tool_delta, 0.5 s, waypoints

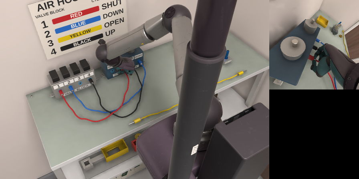R -79 926 956, -12 99 12, 89 5 45, 0, tips 17 37 105, 19 55 108, 7 45 63, -10 43 56, -22 41 51. Base. Camera 964, -2 74 67, 100 3 0

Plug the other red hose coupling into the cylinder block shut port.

R500500499500501499500t503516491i503484489m500500503r500499502l500500501 B501500500
